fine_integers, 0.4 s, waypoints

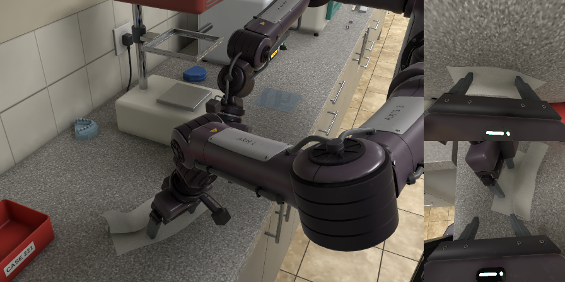R 440 197 62, -3 53 -85, 100 3 -1, 70. L 478 325 16, 35 -13 -93, 34 94 0, 96. Camera 144 852 647, 35 -74 -57, -90 -43 2
44039,19660,6242,-18748,-19270,-5198,6992,47841,32547,1637,4804,27174,-933,9565

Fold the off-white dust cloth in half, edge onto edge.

44094,19708,6244,-18752,-19264,-5187,6992,47653,32358,1042,7252,26800,-1397,9566
